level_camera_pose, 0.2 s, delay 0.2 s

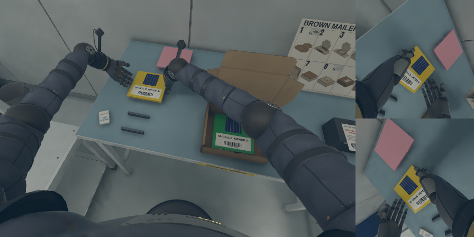R -104 564 568, -84 37 40, 50 82 28, 30, tips 56 104 75, 27 144 97, 4 154 102, -18 145 98, -40 123 86. L -179 560 583, 93 37 0, 33 -82 -47, 29, tips 55 -104 74, 27 -143 96, 4 -153 102, -18 -145 98, -40 -123 86. Base. Head 7 58. Camera 1476, 0 85 52, 100 0 0
R474641392416537540550582528030t500500500i500500500m500500500r500500500l500500500 L455640396593537500533418453029t500500500i500500500m500500500r500500500l500500500 B500500500 E500500

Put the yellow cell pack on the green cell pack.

R469642393417538540550582528030t499499500m500501499r500501499 L460641395593538500533418453030l500501501
